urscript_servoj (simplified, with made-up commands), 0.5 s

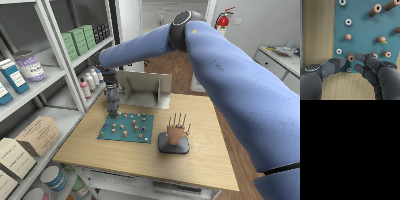R joints 105 -7 -122 70 -62 28 -6, 827 203 951, -6 1 -100, -99 9 6, 21, tips 0 -23 177, 15 21 178, -15 21 178. Torso joints 741. Camera 146 -3 1569, 79 -2 -62, -3 -100 0
servoj([1.8316, -0.1175, -2.1361, 1.2305, -1.0866, 0.4905, -0.1040])
rq_move(219)
set_thumb([0.000, -0.023, 0.177])
set_index([0.015, 0.021, 0.178])
set_middle([-0.015, 0.021, 0.178])
set_torso([0.741])

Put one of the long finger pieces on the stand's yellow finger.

servoj([1.8041, -0.1205, -2.1435, 1.2241, -1.0742, 0.4658, -0.1024])
